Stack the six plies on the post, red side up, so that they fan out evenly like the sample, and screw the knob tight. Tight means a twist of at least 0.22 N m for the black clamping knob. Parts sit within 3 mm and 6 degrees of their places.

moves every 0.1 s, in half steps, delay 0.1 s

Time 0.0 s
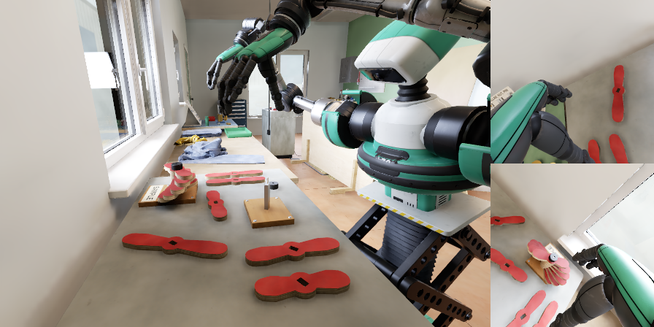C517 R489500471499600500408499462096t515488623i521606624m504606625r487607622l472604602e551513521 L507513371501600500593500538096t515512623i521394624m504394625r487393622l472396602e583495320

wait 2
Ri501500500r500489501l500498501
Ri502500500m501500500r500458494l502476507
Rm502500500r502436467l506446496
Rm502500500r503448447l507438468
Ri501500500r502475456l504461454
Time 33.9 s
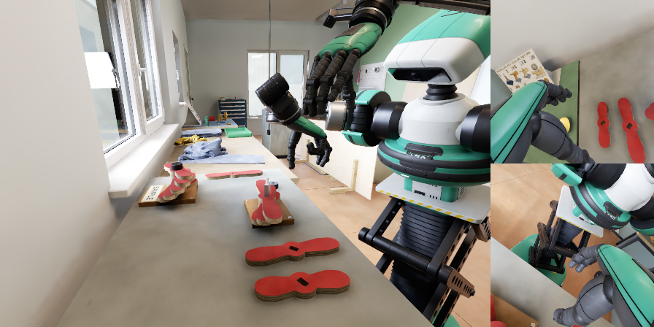C517 R544553409501600500597499523069t515504625i524588626m506589626r490540566l479539560e534524477 L541513362501600500584499554096t515512623i521394624m504394625r487393622l472396602e626495326

R475510544500520500500
R462516564500530500500
R456520575500536500500
R455520581500538500500
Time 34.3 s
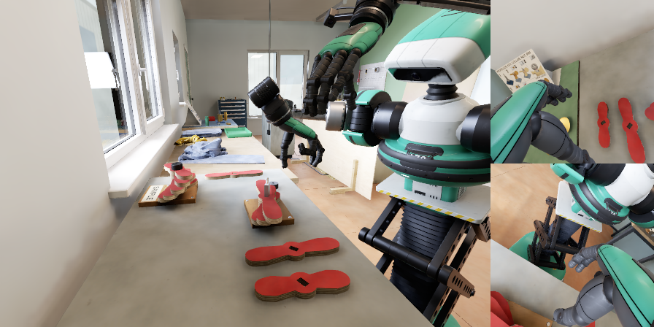C517 R537555419501600500600499506069t515504625i524588626m506589626r490540566l479539560e538527492 L541513362501600500584499554096t515512623i521394624m504394625r487393622l472396602e626495326

R455520579500538500500e535502579
R453520578502538500500e538502573
R453520580502538500500
R453522580500538500500
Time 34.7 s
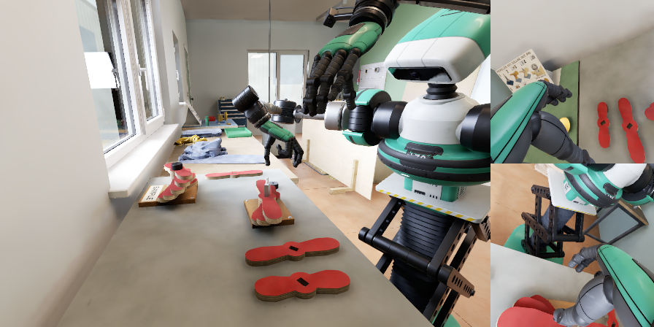C517 R527560436501600500597499477069t515504625i524588626m506589626r490540566l479539560e546528508 L542513362501600500584499554096t515512623i521394624m504394625r487393622l472396602e626495326

R453520578500538502500
R453520578502540502500
R453518578502540500500
R453520580502538500500
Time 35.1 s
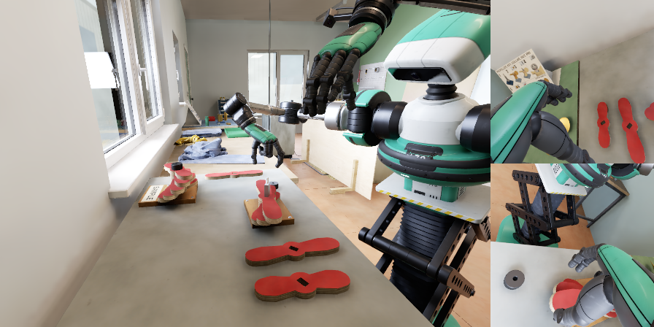C517 R516565456501600500585499447069t515504625i524588626m506589626r490540566l479539560e554530518 L542513362501600500584499554096t515512623i521394624m504394625r487393622l472396602e626495326

R453520580500538502500
R453520578500538502500
R453520578502538500500
R453522578502538500500
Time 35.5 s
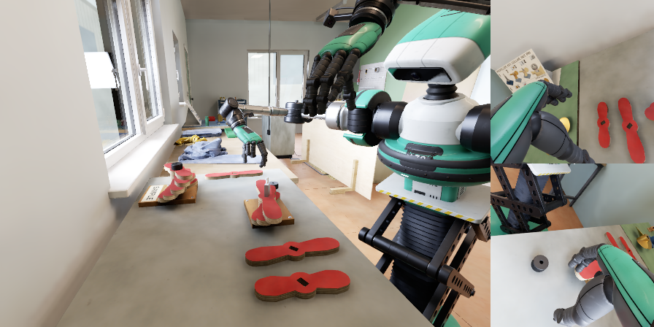C517 R506569471500600499569499427069t515504625i524588626m506589626r490540566l479539560e560530524 L541513362501600500584499554096t515512623i521394624m504394625r487393622l472396602e626495326

R453520580502538500500
R453520580502538502500
R453520578502538502500
R454522576502538500500
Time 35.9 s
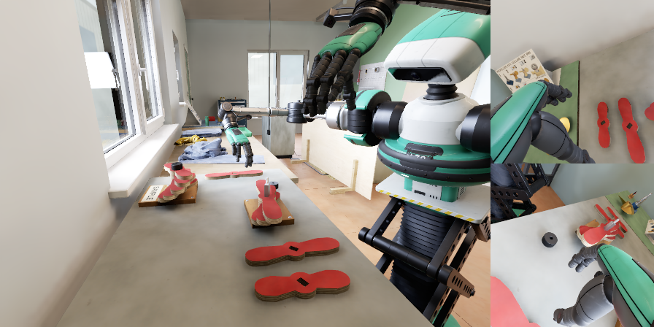C517 R496574488500600500545500411069t515504625i524588626m506589626r490540566l479539560e562530526 L541513362501600500584499554096t515512623i521394624m504394625r487393622l472396602e626495326

R457526569502536500500
R472534547502532502500
R487536524502524502500
R496522507500512502500
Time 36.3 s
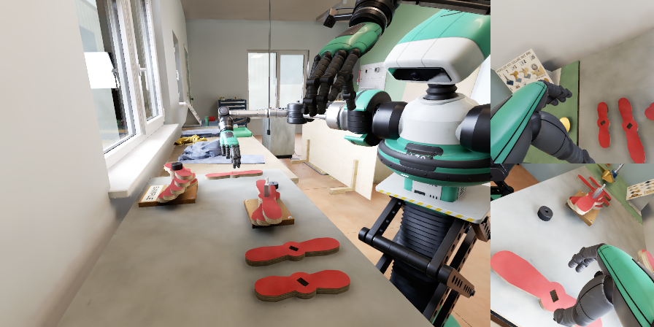C517 R489581501500600500521500402069t515504625i524588626m506589626r490540566l479539560e562531526 L541513362501600500584499554096t515512623i521394624m504394625r487393622l472396602e626495326

hold
hold
hold
hold
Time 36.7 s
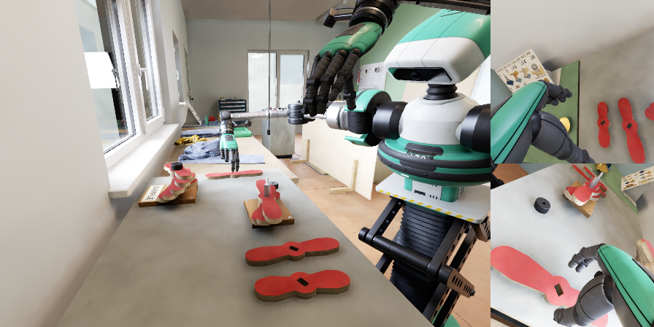C517 R488582501500600500518500402069t515504625i524588626m506589626r490540566l479539560e562531526 L541513362501600500584499554096t515512623i521394624m504394625r487393622l472396602e626495326

hold
R504516503t500503500i500496500m500495500
R505532503
R504538503i500496500
R502534502t500503500i500495500m500495500
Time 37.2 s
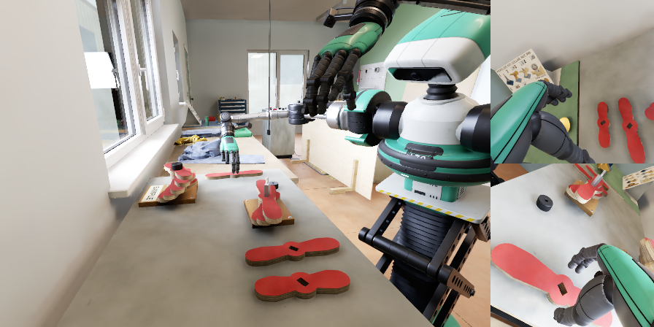C517 R489588502500600500518500402063t515507625i524584626m506585626r490540566l479539560e563531526 L541513362501600500584499554096t515512623i521394624m504394625r487393622l472396602e626495326

R502520500t500503500m500494500
Rt500503500i500495500
Rt500503500i500495500m500494500
Rt500504500i500495500m500494500
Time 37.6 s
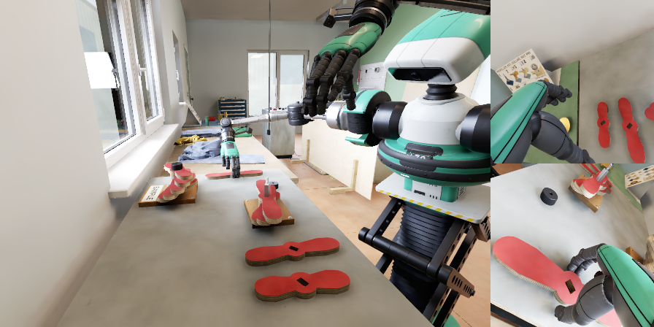C517 R489591502500600500518500402054t515510625i524579626m506579626r490540566l479539560e563531526 L541513362501600500584499554096t515512623i521394624m504394625r487393622l472396602e626495326

Ri500495500m500494500
Rt500504500i500495500m500500499
Rt500499500i500494500
R500500500t500501500i500499500m500497499
